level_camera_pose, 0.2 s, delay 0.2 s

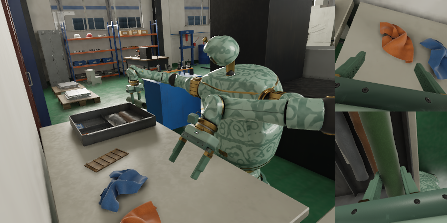R -248 420 1487, 0 100 0, 83 0 55, 38. L 23 374 577, -57 75 -35, -53 0 85, 105. Base. Camera 570, -2 32 95, 100 7 0
R438605622500600500583500555038 L506594394443575465447500585105 B500500500

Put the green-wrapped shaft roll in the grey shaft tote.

R438605622500600500583500555028 B506489500
